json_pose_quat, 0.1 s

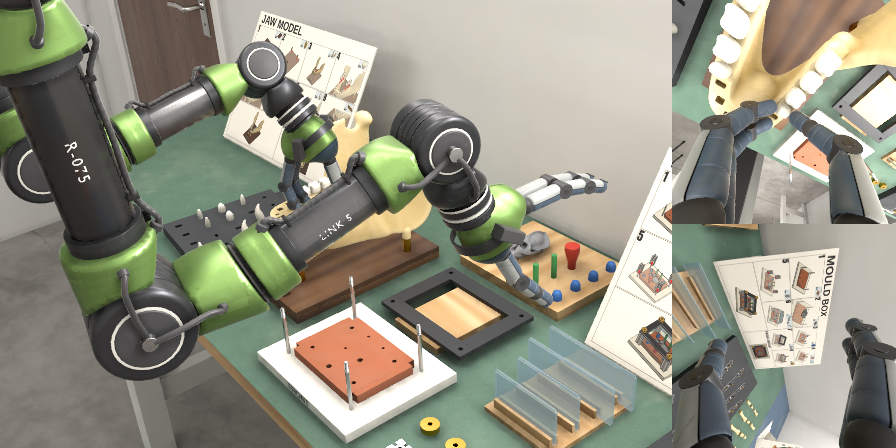R 587 -335 261, 86 -18 -48, 49 -1 87, 126, tips 0 -75 146, 12 74 147, -12 74 147. L 524 120 152, 0 0 -100, 51 -86 0, 15, tips 0 14 145, 12 -16 145, -12 -20 147. Base. Camera -93 -938 809, 45 74 -49, 82 -57 -10
{"right": {"position": [0.587, -0.335, 0.261], "rotation": [0.409, 0.641, 0.574, 0.303], "gripper": 0.126, "thumb": [0.000, -0.075, 0.146], "index": [0.012, 0.074, 0.147], "middle": [-0.012, 0.074, 0.147]}, "left": {"position": [0.524, 0.120, 0.152], "rotation": [0.001, -0.965, -0.263, 0.001], "gripper": 0.015, "thumb": [0.000, 0.014, 0.145], "index": [0.012, -0.016, 0.145], "middle": [-0.012, -0.020, 0.147]}, "base": [0.000, 0.000, 0.000]}

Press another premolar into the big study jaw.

{"right": {"position": [0.586, -0.335, 0.261]}, "left": {"position": [0.523, 0.120, 0.154], "gripper": 0.014, "thumb": [0.000, 0.016, 0.145], "index": [0.012, -0.015, 0.145], "middle": [-0.012, -0.019, 0.147]}}
